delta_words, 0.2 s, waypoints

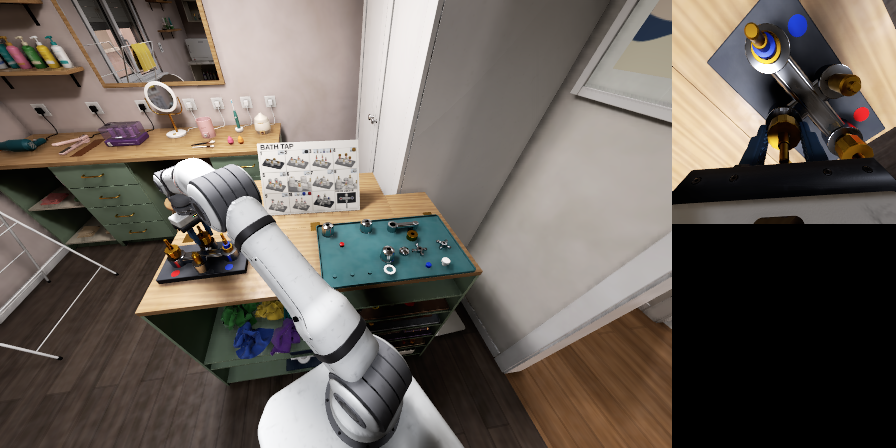R -462 572 557, 0 100 0, -46 0 -89, 39. Base. Head -31 43. Camera 657, 0 68 74, 100 0 0

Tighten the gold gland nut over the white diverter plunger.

R right 1 up 1 tipaway 0 close 9 B500500500 E501500
